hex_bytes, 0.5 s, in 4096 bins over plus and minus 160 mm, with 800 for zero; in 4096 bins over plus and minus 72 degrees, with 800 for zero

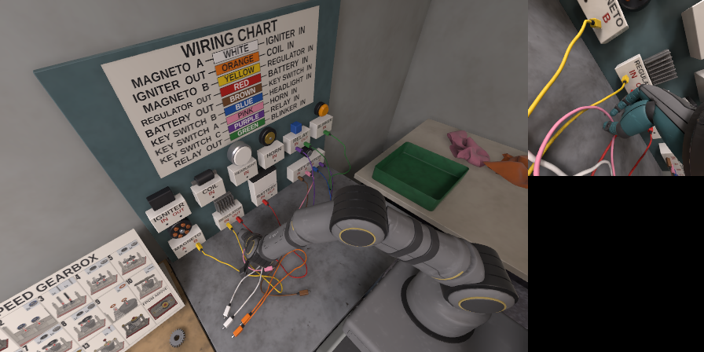R -112 752 450, 10 95 29, -61 -17 77, 6, tips 13 26 104, 13 53 105, 5 37 63. Base. Camera 800, -6 69 72, 100 8 0

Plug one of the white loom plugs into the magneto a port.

802804831800800800E9C800800800800800800800800800800800800
